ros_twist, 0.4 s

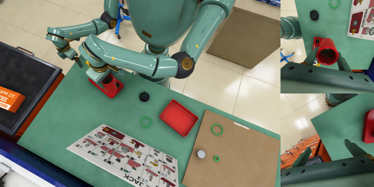R 461 -304 50, 0 0 -100, 0 100 0, 110. L 494 32 242, 0 -1 -100, 100 -5 0, 60. Base. Camera 660 321 853, -30 -21 -93, -58 81 1

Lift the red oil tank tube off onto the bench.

right_twist: {linear: {x: 0.000, y: 0.000, z: 0.000}, angular: {x: 0.00, y: 0.00, z: 0.00}}
right_gripper: {position: 0.110}
left_twist: {linear: {x: 0.055, y: 0.076, z: -0.115}, angular: {x: 0.00, y: 0.00, z: 0.00}}
left_gripper: {position: 0.054}
cmd_vel: {linear: {x: 0.000, y: 0.000}, angular: {z: 0.000}}
